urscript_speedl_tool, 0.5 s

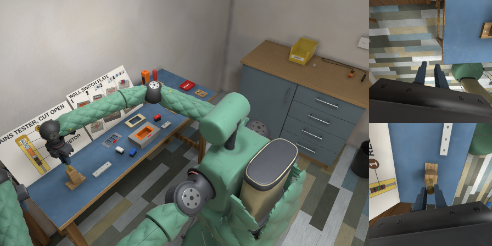R -567 996 790, 0 100 0, 94 0 -35, 19. L -670 1004 544, 0 100 0, 81 0 58, 20. Camera 1987, 0 69 73, 100 0 0

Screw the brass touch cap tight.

speedl(in_tool([0.000, 0.001, -0.001, 0.00, 0.00, 0.21]), a=5) # right
rq_move(225) # right
speedl(in_tool([0.000, 0.000, 0.000, 0.00, 0.00, 0.00]), a=5) # left
rq_move(207) # left
